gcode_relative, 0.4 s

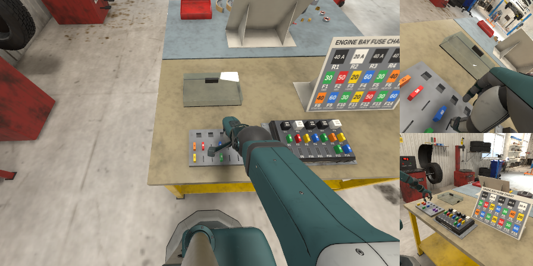R 44 485 101, 0 0 -100, 0 100 0, 20, tips 15 23 124, 15 72 125, 6 43 74. Base. Head 88 62. Camera -59 237 613, 2 47 -88, 100 -3 0

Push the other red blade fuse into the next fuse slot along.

G91 G1 X0.0 Y0.0 Z0.0 A0.0 B0.0 C0.0 S19.3
M100 (base) -69.8 0.0 0.0
